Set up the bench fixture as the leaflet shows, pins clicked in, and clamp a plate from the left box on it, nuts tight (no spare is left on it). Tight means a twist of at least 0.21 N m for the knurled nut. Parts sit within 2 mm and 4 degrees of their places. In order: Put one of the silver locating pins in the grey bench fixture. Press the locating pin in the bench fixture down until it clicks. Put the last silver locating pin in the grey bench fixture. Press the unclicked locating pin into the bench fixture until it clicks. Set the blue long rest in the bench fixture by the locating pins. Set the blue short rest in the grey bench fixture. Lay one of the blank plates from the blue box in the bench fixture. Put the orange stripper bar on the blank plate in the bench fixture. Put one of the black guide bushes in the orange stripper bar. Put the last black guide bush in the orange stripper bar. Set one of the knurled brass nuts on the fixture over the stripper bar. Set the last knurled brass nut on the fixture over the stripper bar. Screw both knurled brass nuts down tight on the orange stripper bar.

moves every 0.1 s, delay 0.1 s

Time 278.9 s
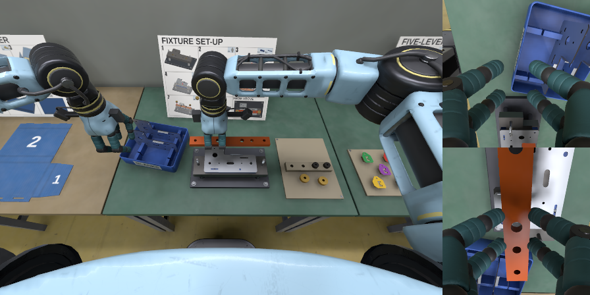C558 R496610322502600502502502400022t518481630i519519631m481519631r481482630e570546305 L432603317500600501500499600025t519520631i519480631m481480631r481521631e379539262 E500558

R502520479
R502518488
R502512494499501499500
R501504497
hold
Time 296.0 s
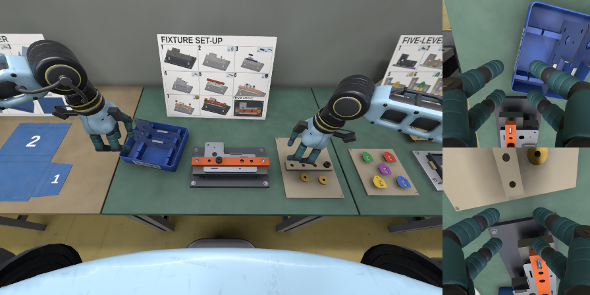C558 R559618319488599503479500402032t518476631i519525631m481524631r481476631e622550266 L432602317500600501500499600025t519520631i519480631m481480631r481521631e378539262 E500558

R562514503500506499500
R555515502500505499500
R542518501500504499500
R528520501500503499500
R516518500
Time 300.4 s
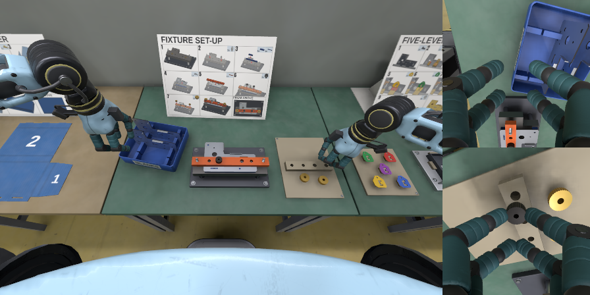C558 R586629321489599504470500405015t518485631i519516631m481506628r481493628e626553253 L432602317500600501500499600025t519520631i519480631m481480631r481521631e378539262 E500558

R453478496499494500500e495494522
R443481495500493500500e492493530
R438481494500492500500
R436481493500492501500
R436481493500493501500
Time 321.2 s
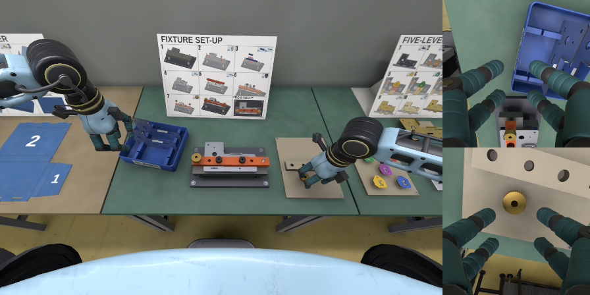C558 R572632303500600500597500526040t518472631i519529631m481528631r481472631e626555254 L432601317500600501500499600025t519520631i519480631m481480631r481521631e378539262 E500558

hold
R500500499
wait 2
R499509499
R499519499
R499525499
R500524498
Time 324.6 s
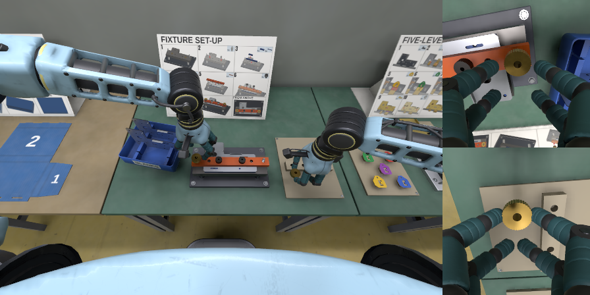C558 R561627305500600500499500600024t518481630i519521632m481509628r481490628e622555263 L482615318500600500401500517035t519525631i519475632m481475631r481526631e413534297 E500558

R487489502500457500500 Le502497500
R487489501500456500500
R487489501500456500500
R487489501500456500500
R487489501500456500500t500506499i500487496
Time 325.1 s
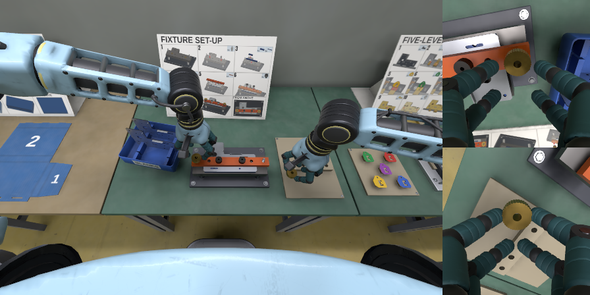C558 R556622306500600500440500580024t518481630i519521632m481509628r481490628e620553268 L482615318500600500401500517035t519525631i519475632m481475631r481526631e413533297 E500558

R487489501500456500500
R487489501500456500500
R487489501500456500500
R487489501500456500500e492494513
R487489501500456500500
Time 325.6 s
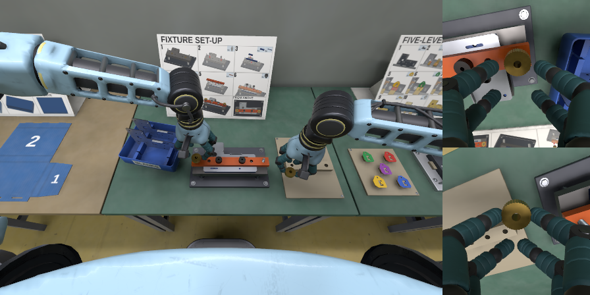C558 R551618307500600500406500534024t518480631i519520632m481509628r481490628e618552272 L482615318500600500401500517035t519525631i519475632m481475631r481526631e413533297 E500558

R487489501500456500500
R487489501500456500500
R487489502500456500500
R487489502500456500500
R487489501500456500500
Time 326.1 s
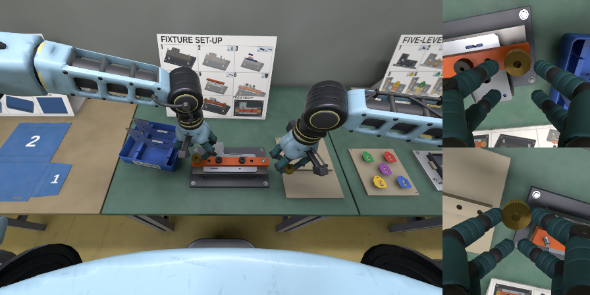C558 R545614308500600500406500465024t518480631i519520632m481509628r481490628e615550277 L482615318500600500401500517035t519525631i519475632m481475631r481526631e414533297 E500558

R487489501500456500500e491493511
R487489501500457500500
R487490501501457500500
R487491501501456500500
R487493501500456500500
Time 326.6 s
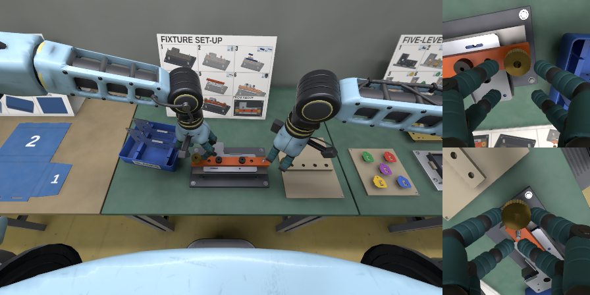C558 R540609309500600500446500416024t518480631i519520632m481509628r481490628e611548281 L482615318500600500401500517035t519525631i519475632m481475631r481526631e414533297 E500558

R488495501500456500500
R487497501500456500500e491498510
R487499501500456500500e491498510
R487502501501456500500e490499510
R488504501501456500500e490499509
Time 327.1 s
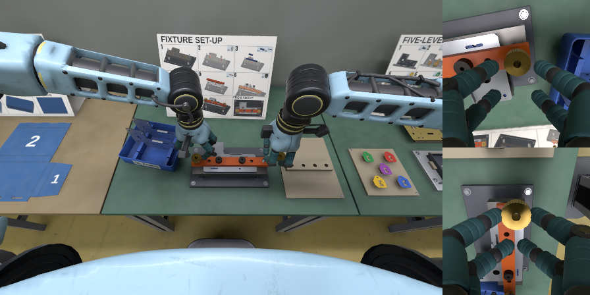C558 R535608309500600500507500400024t518480631i519520632m481509628r481490628e607547286 L482615318500600500401500517035t519525631i519475632m481475631r481526631e414533297 E500558

R488508501501457500500
R488511501500459500500
R490516501500467500500
R493519500500477500500 L500499499
R497515499501487500500
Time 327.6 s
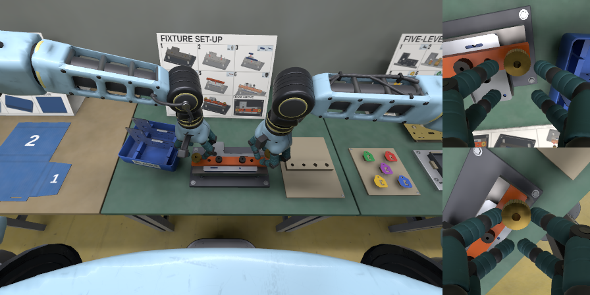C558 R530611310500600500562500422024t518480631i519520632m481509628r481490628e603547290 L482614318500600500401500517035t519525631i519475632m481475631r481526631e413532296 E500558

hold
hold
hold
hold
hold
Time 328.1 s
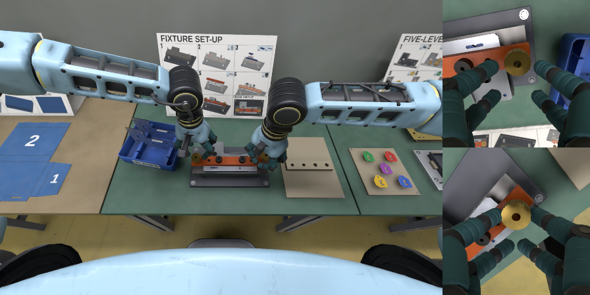C558 R529614310500600501571501430024t518480631i519520632m481509628r481490628e602549290 L482614318500600500401500517035t519525631i519475632m481475631r481526631e413532296 E500558

R499501500 L500502499
R499502500 L499503499
R499504499 L499505499
R500504499 L499505500
R500505499 L500505500
R500505499 L500505499
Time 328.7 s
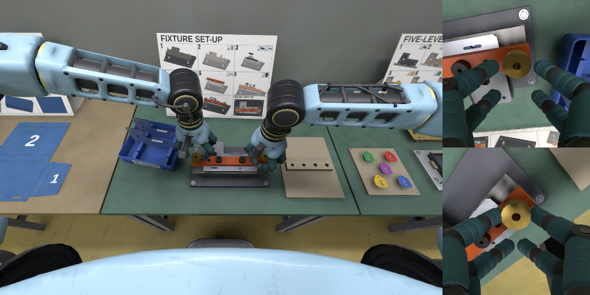C558 R529616310500600500571501429024t518480631i519520632m481509628r481490628e602550290 L482616318500600500401500517035t519525631i519475632m481475631r481526631e414533297 E500558

R500506499 L500505499
R500505499 L499505499
hold
R499501499
hold
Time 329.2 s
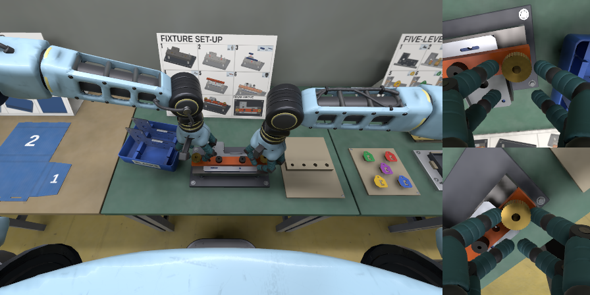C558 R529618310500600501571501429024t518480631i519520632m481509628r481490628e602551290 L482618318500600500401500517035t519525631i519475632m481475631r481526631e414534297 E500558

hold
R500500499500501500500t500506498i500491497 L500500499500502500500t500494500i500506500m500506500r500494500
R499500499500504500500t500502499i500497499 L500500499500504500500
R499500500500507500500t500501500i500499500 L501500499500508500500t500494500i500506500m500506500r500494500
R499500500500510500500t500501500i500499500 L502499498500511500500t500496498i500507498m500507498r500494498
R499500501500515500500i500497499m500505503r500494503 L503499498500516500500t500488495i500519492m500517493r500483493
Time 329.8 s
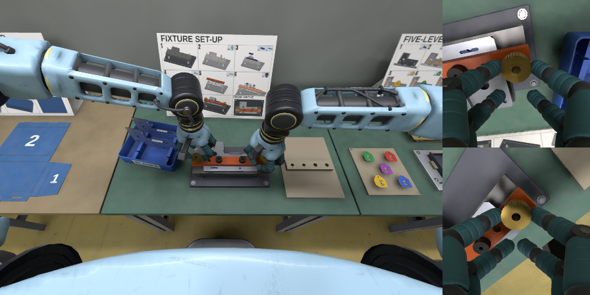C558 R529618311500600501568501427025t518479631i519521632m481509628r481490628e602551291 L482618318500600500402500521027t519521632i519478632m481480631r481520631e414534297 E500558

R498500502500522500500t500505498i500491497m500500501r500499501 L504500498500523500500t500483493i500526488m500524489r500477489
R497500504500532500500t500508498i500488496m500496499r500504500 L505499497500534500500t500485494i500523490m500517492r500483492
R497500505500543500500t500507498i500489497m500495498r500505499e495500503 L506499495500545500500t500485495i500522491m500508496r500492497e505501503
R498500507500554500500i500490497e496500503 L506499493500557500500t500487495i500520492m500505498r500495498e505501503
R499500509500562500500t500504499i500492498m500501501r500499501e496501503 L506499491500565500500t500488496i500519493m500503499r500496499e503500502
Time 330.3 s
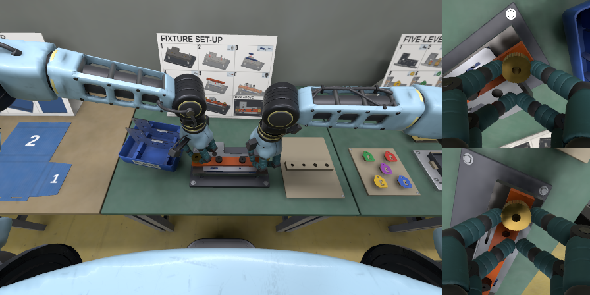C558 R528619312500600500531500405024t518480631i519520631m481507628r481492628e601552291 L484619317500600500422500562023t519519630i519480631m481495626r481507626e415536298 E500558

R501500510500567500500t500503499i500493498m500503501r500497501e497503502 L505499489500571500500t500489497i500517494m500502500r500497500
R503499510500570500500i500495498m500504501r500496501e498503501 L503499487500573500500m500502499r500498499
R505499509500570500500t501502499i500496499m500504501r500496501e501504499 L501499487500573500500t500490498i500516495m500501500r500499500
R507499508500570500500m500503501r500497501e502503498 L498499487500573500500t500491497i500514495m500499500r500501500
R508500506500570500500t500503499i500492498m500499500r500501500e504502497 L496499488500574500500t500492498i500512497m500498501r500502501
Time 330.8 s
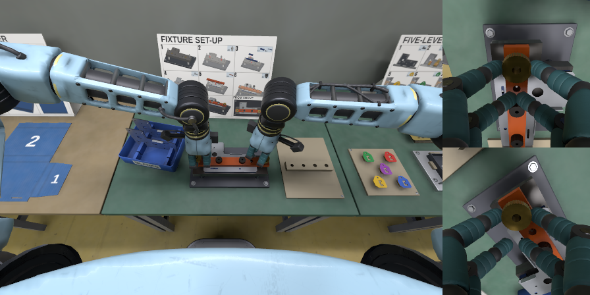C558 R529619317500600500439500421025t518480631i519521631m481511629r481488630e600553292 L485619313500600500512500599023t519520631i519480631m481493627r481507627e416536298 E500558

R509500504500570500500t500506498i500488496m500495498r500505498 L494500489500574500500t499493498i500510497m500496501r500504501
R510500502500570500500t500507498i500486496m500493497r500507497 L492500490500574500500t499494499i500509498m500496502r500504502
R511499500500570500500i500488496r500505498 L490500492500573500500t500495499i500508498m500496502r500504502
R511499498500570500500m500497499r500502499 L489499495500574500500m500497501r500503501e491501496
R511499496500570500500t500506499i500489497m500499500 L488500497500574500500i500508498r500503501e490499495
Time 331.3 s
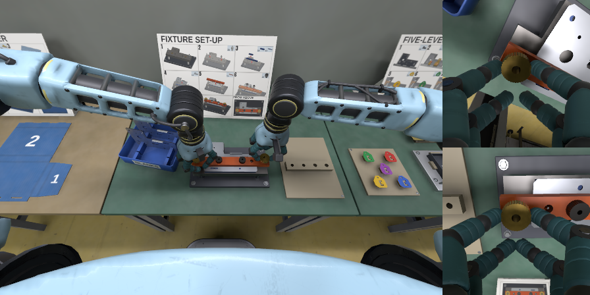C558 R532619318500600499400500500024t519480631i519520631m481506628r481492628e603554290 L483619310500600500588500547024t519520631i519480631m481489629r481511629e412537297 E500558

R510500494500571499500i500490497m500500501r500500501 L488500500500574500500t500496499i500506498m500497501r500503501e490498495
R508500492500571500500t500505499r500499501 L489500502500573500500
R507500490499570500500t500504499i500492498m500502501r500498501 L490500504500573500500r500501500
R505500489500570500500t500503499i500494498m500503501r500497501e507503493 L491500506501574500500t499495499i501508498m500500499
R503500488500570500500t500502499i500495499m500504501r500496501e505500495 L493500508501574500500m500501499r500499499
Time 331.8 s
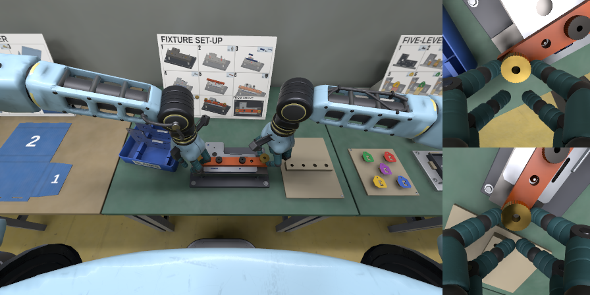C558 R537619316500600500456500590024t518480631i519520631m481507629r481491629e606556286 L478619310500600500578500437025t519520631i519479631m481486630r481514630e408538295 E500558

R500500488500570500500i500495499m500504501r500496501 L494499509501574500500t500495498i501509497m500502499r500498499
R498500488500570500500t500502500i500496499 L497499510500574501500t500494498i501510497
R496500489499570500500t500504499i500492498m500499500r500501500 L499500511500574501500i501510497m500502500e503501502
R494499490499570500500t500507498i500489497m500495498r500505498 L502500511500574500500t500493498i501512496m500503499r500497499e505501503
R492499491500571500500 L504500510500574500500i501513496m500504499r500497499e507501504
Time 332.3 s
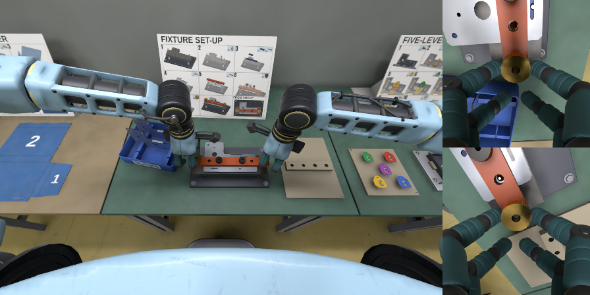C558 R536619311500600500553501585024t518479631i519520631m481510630r481488630e608557285 L476619314500600500482500402024t519520631i519479631m481488629r481513629e407539295 E500558

R491500492500571500500t500506499i500490497m500497499 L507499508500574500500i501512496m500503499e509501505
R490500494500567500500t500505499i500492497m500500501r500501500 L508499507501570500500i501511497m500501500r500499500
R493500496500547500500t500504499i500493498m500502501r500498501 L506499504501550500500
R496500497500526500500i500494498m500503501r500497501 Lt500494498i501510497m500498500r500502500
Rt500503500i500495499m500503501r500496502 L502499500500509500500t500495499i501509498m500497501r500502501
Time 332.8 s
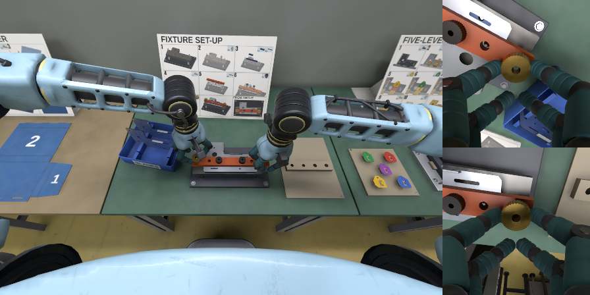C558 R533619309500600500599500511024t518480631i519520631m481508629r481491629e606559286 L479619318500600500410500456024t519520631i519479631m481491628r481510628e409539296 E500558

Rt500502499m500503501r500496501 Li501508498r500503501
Ri500496499m500503501 Li501509498r500501501
Li501509497
R500499499500497500500t500501500i500498499m500501500 L499500499500498500500t500497499i501504499
R501499499500494500500t500500501i500499500m500499500r500501500 L499500498500494500500t500499500i500499500m500501500
R502499500500485500500t500498501i500502500m500501500r500499500 L498500498500486500500t500502500i500497500m500498500r500502500
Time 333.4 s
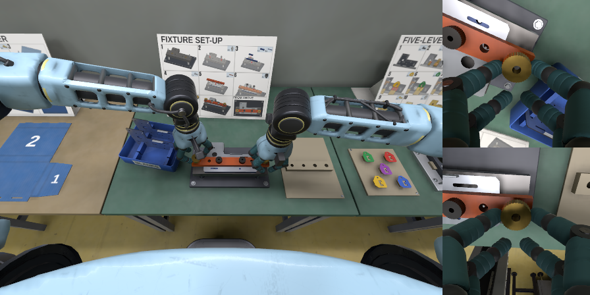C558 R533619309500600500600500507025t518479631i519521631m481512630r481487630e606559286 L479619318500600500408500460024t519520632i519480631m481488629r481513629e410539296 E500558

R504499500500474500500t500496500i500504500m500503500r500497500 L496499497500474500500t500504500i500496500m500496500r500504500
R506499502500459500500t500493500i500507500m500512501r500490501e503494498 L495499495501459500500t500506500i500494500m500490501r500509501
R508499503500444500500t500497500i500505500m500512501r500490501e505491497 L493499492501444500500t500505499i500497499m500490501r500509501
R509499505500433500500t500499500i500501500m500510501r500491501 L494500490500433500500t500502499m500491501r500508501
R508499507500427500500 L495500488500427499500t500499500m500494501r500506501
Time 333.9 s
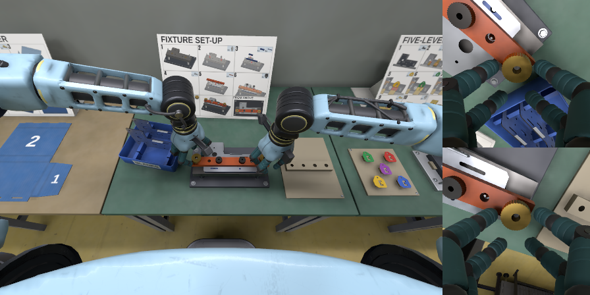C558 R534619310500600500592500540035t518474631i519526632m481517631r481482630e607558285 L478619317500600500427500432035t519525632i519475632m481483630r481518630e408539295 E500558

R506499509500425500500m500503500 L497500487500425500500e497497498
R504499511500424500500 L499500487500424500500e500496499
R501499511500424501500 L502500488500424500500e501495500
R498500511500424501500 L505500488500424500500e504498502
R496500510501424500500 L507499490500425500500m500499500e505499503
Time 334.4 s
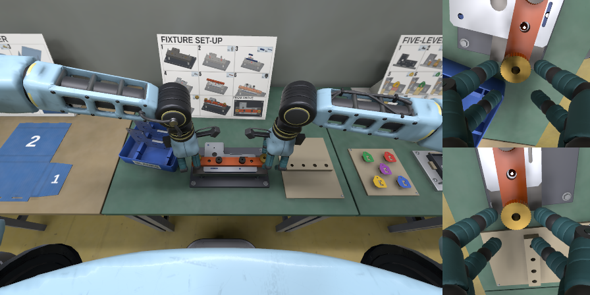C558 R537619314500600499499501600036t518474631i519526632m481525631r481475631e607556285 L477619312500600500534500406035t519525631i519474631m481475631r481525631e407538295 E500558

R493499509501424500500 L509499491500425500500e507499504
R492499508501424500500 L510499494500425499500e509499504
R490499506500424500500 L511499496500424499500e511500505
R489500503500424500500 L511500499500424500500e510498505
R488499500500424500500 L512500501500424500500
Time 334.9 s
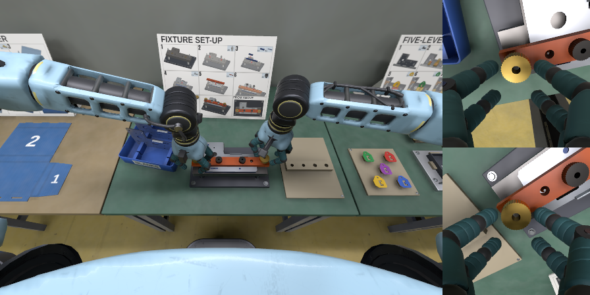C558 R534619318500600499411500545035t518474631i519526632m481525631r481475631e604555288 L480619309500600500599500486035t519525631i519474631m481475631r481525631e410537296 E500558

R488499498501425500500 L511500503500424500500
R488499496501425500500e492495507 L510499505500425500500
R489500493501424500500 L507499507500425500500
R491500491500424500500 L505499509500425500500
R493500489500424500500 L503500510501424500500e505497502
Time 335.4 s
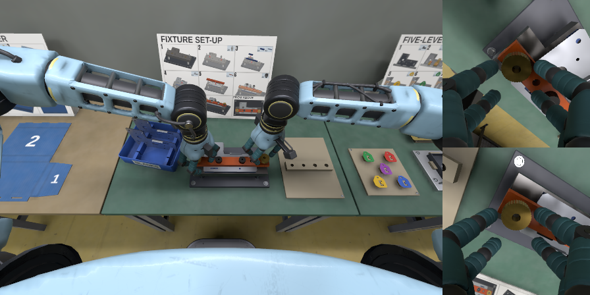C558 R530619318500600500413500450035t518474631i519526632m481525631r481475631e600553291 L484619311500600500566500575035t519525631i519474631m481474631r481525631e414537298 E500558

R495499488500424500500 L501500511501424500500e504496501
R498499487500424500500 L498500511501424500500e502495500
R500499487500425500500 L496499510500425500500
R503499488500425500500 L493499509500425500500
R505500489500425500500e505495496 L491500507500425500500
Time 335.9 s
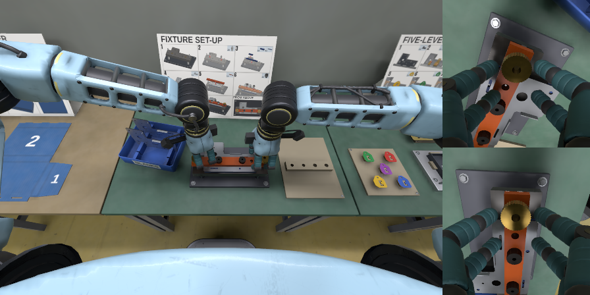C558 R528619313500600500505500400035t518474631i519526632m481525631r481475631e600552292 L485619315500600500463500593035t519525631i519474631m481474631r481525631e416536298 E500558

R505500491500437500500 L492500505500437500500
R504500494500460500500 L495500502500461500500
L498499501
L499499500500495500500
hold
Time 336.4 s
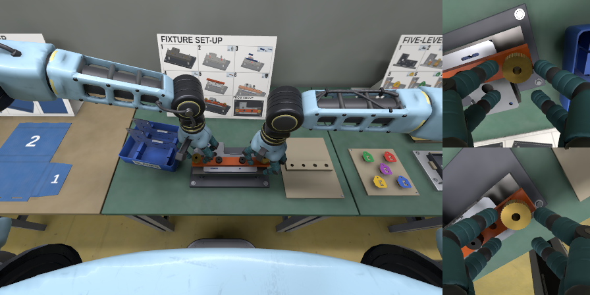C558 R530619310500600500581500441035t518474631i519526632m481525631r481475631e602551290 L482619318500600500405500531035t519525631i519474631m481474631r481525631e415535298 E500558

hold
R499499499500503500500t500506500i500494500m500495500r500505500 L500500499501502500500t500494499i500504500m500504500r500496500
R499499499500505500500 L500500498501505500500
R499499500500508500500t500506500i500494500m500495500r500505500 L501500498500508500500m500504500r500496500
R499500500500510500500t500503499i500495499m500496499r500504499 L501499498500511500500t499500500i500504500m500504500r500496500
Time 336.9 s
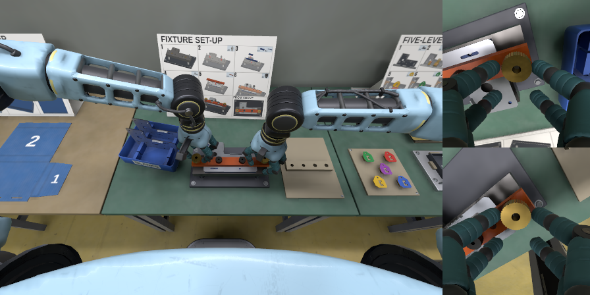C558 R530619310500600500580500440028t518478632i519522632m481522631r481478631e602551290 L482619318500600500405500531029t519522631i519477631m481477631r481523631e415535298 E500558

R498500501501516500500t500511496i500484494m500486495r500514495 L503499498500516500500i500504500m500504500r500496500
R497500502501523500500t500517492i500474488m500476489r500524489 L503499497500523500500i500500501m500500501r500499500
R496499503500534500500t500518493i500474488m500478490r500522490 L505500496500534500500t500489497i500515495m500515495r500485495
R496499505500544500500m500487494r500513494 L505500494500544500500t500478491i500530486m500529486r500472486
R497499507500556500500t500515495i500476490m500493497r500507497e495501504 L506500492500556500500t500474488i500537480m500534480r500467481e504501502
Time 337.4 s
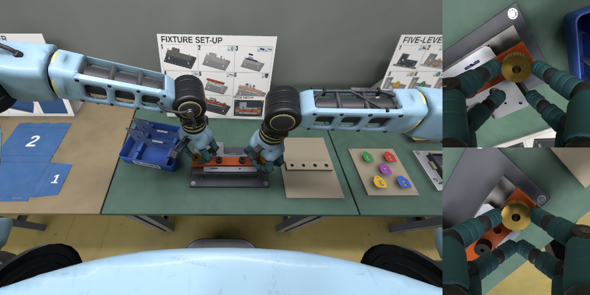C558 R529619311500600501566500425023t518480630i519520631m481506626r481494626e601552291 L483619318500600500414500551028t518522631i519478631m481480631r481519631e415536298 E500558

R498499509500565500500t500514495i500478491m500495498r500505498e495500504 L505500489500564500500t500478491i500532484m500519489r500481489e502499501
R499499510500570500500t501513496i500480492m500496499r500504499 L504499488500569500500t500480492i500530486m500513493r500486493
R501499510500572500500t501512496i500481493m500497499r500503499 L502499487500571500500t500482494i500526489m500510495r500489495
R504499509501572500500t501511497i500482494m500498500r500502500 L499499487500572500500t500484494i500524490m500508496r500491496
R506499509501572500500t500511497i500483494m500499500r500501500e501501499 L497499487500572500500t500485495i499522491m500507497r500493497
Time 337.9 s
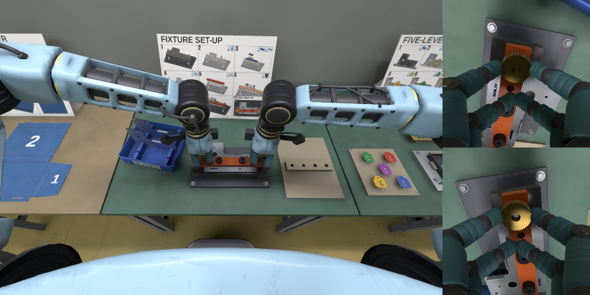C558 R528619315500600500476500403023t519480631i519520631m481506626r481494626e600553292 L486619314500600500492500600023t518519630i519480631m481494626r481505626e416536298 E500558

R508499507500572500500 L495500488500572500500t501486496i499520493m500505498r500495498
R509499505500572500500t500509498i500484495m500500499r500500499 L493500490500571500500t501488497i499518494m500503499r500497499e493500497
R511499503500572500500t500508498i500486496m500502501r500498501 L491500492500571500500i499516494m500502499r500498499
R511499501500572499500i500488496m500503501r500497501 L489500494500572500500t500490497i499515495m500501500r500499500
R511500498499572500500t500507498i500489496m500503501r500496501 L488500496500572500500t500491498i499513496m500499501r500501501
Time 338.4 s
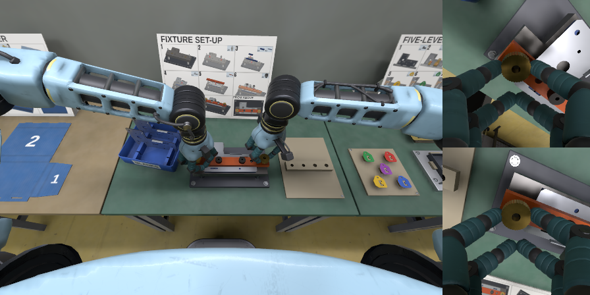C558 R530619318500600500407500462024t519480631i519520631m481507627r481493627e601554290 L484619310500600500575500566024t519520631i519479631m481493627r481506627e413537297 E500558

R511500496499572500500t500506499i500490497m500504502r500496502e508501493 L488500498500572500500t500492498i499511497m500497501r500503501
R510500494500572500500t500505498i500491497m500504501r500496501 L488500500500572500500t500493498i499510497m500497501r500504501e490499495
R509499492500572500500t500506498i500490497m500502501r500498501 L489500503500572500500t500494498i499508497m500496501r500505501
R507499490500572500500t500505498 L490500505500572500500t500495499i499507498m500496502
R505499489500573500500t500507498i500487496m500498499r500502499 L491500507500572500500t500494499i499509498m500497501r500502501
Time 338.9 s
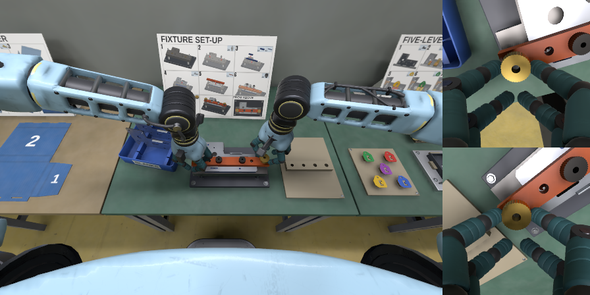C558 R536619317500600500427500569024t518480631i519521631m481512629r481488629e605554287 L479619309500600500591500458025t519520631i519479631m481490628r481510628e408538295 E500558

R503500488499573500500t500509497i500485495m500495498r500505498 L493500509501572500500t500492498i499512496m500502499r500498499
R500499488500572500500i500484494 L495500510501572500500i499513496m500504498r500496499e500502500
R498500488500572500500 L498500510501572500500i499512496m500503498r500497499e502500501
R496499489500572500500i500485495m500499500 L500500511500572500500t500493498i499511497m500501500r500499500e503501502
R494499489500572500500i500486496r500500501 L503500510500572500500i499510497m500498501r500501501e505501503
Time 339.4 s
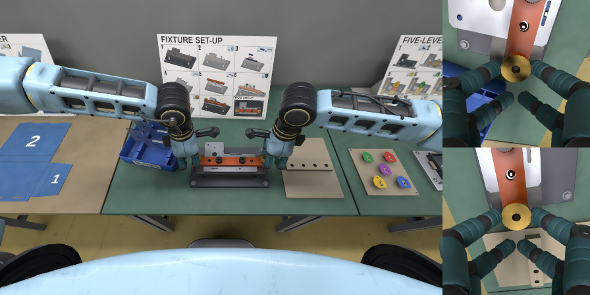C558 R537620313500600500523500597024t518480631i519520631m481508627r481492627e608557285 L476619313500600500510500401025t519520631i519479631m481491628r481509628e406539294 E500558

R492499491500572500500t500508498i500487496m500501501r500499501e497503503 L505500510500572500500t500494498i499510497r500502501
R490500493500572500500m500502501r500498501e495503505 L507500508501572500500i499509497m500497501r500502501
R490500495500569501500t501507498i500488496e494503505 L508500506501568500500i499508498r500502501
R493499496500549501500i500489497m500503501r500497501 L507500503501549500500i499509497m500499500r500501500
R496499498500527501500t501506499i500490497 L504500501t500492498i499511497m500502499r500499499
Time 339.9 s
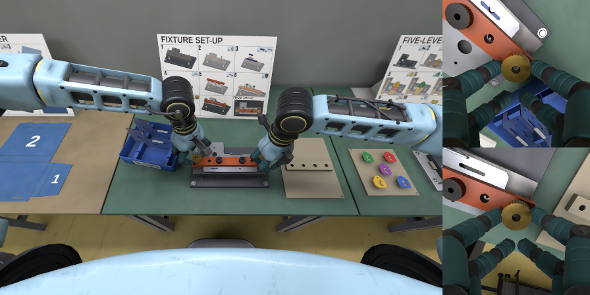C558 R534620309500600500596500529024t518480631i519520631m481509628r481491628e606558286 L478620317500600500420500440025t519520631i519479631m481488629r481511629e409539296 E500558

Rm500503501 Li499512497m500503499r500497499
Rr500498500 Lt499491498i499513496m500504499r500496499
Rt500506498 Lt499491497i499513496r500497499
Rt500505498i500492497m500502500r500498500 Li499512496r500499499
R500500499500498500500t500502499i500496499m500501500r500499500 L500500499500498500500t500496499i500506498m500499500r500501500
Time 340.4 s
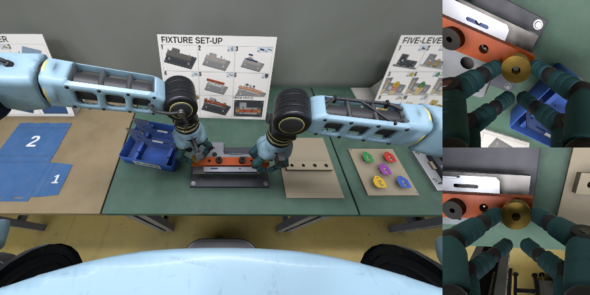C558 R533620309499600500600501506024t519480632i519521631m481512629r481488629e606559286 L479620318500600500408500460025t519520631i519479631m481491628r481508628e410539296 E500558

R501500499500494500500t500500501i500499500m500499500r500501500 L499500499500494500500t501500500i500501500
R502499499500486500500t500498500i500502500m500501500r500499500 L498500498500486500500t501502500i500498500m500496500r500503501
R504499500500474500500t500496500i500504500m500504500r500497500 L496500497500474500500t500504500i500496500m500495501r500505501
R506500501500459500500t500494499i500506500m500509501r500491501 L495500495500459500500t500506500i500494500m500489502r500512502
R508500503500444500500t500496500i500504500m500510502r500490502 L493499493500444500500m500488502r500513502
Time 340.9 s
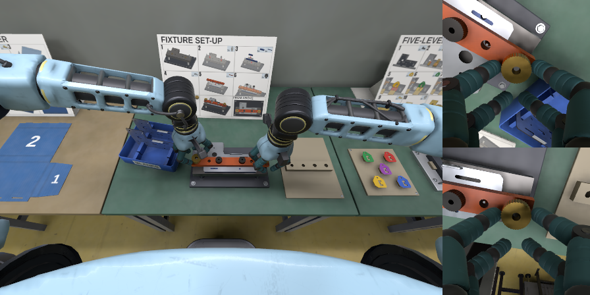C558 R533620309499600500597501525030t519477631i519523632m481515629r481486629e606559286 L478620317500600500418500443031t519523631i519476631m481488628r481511628e409540296 E500558

R509500505501432500500i500501500m500508502r500491502e504493497 L494499490500433500500t500501500i500499500m500490502r500511502
R508499508501426500500m500506501 L495499488500427500500m500493502r500507502e496498497
R506499509501424500500t500501500 L497500488500425500500m500496501r500504501e498496498
R504499510500424500500r500498500 L499500487500424500500r500503501e499496499
R501500511500424500500 L502500488500424500500r500502500e500498500
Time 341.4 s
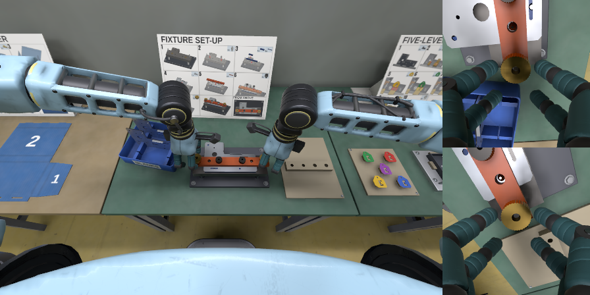C558 R537619312499600500532501595035t519474631i519526632m481525631r481476631e608556285 L476620314500600500501500400036t519526631i519474631m481476631r481524631e407539295 E500558

R499500511500424500500r500499500 L505499488500424500500m500499500e504499502
R496499511501424500500 L507499490500425500500e506499503
R494499509501424500500 L509499491500425500500e508498504
R491499507501424500500 L510500493500425500500e510500505
R490499505501424500500 L511500496500424500500e509498505
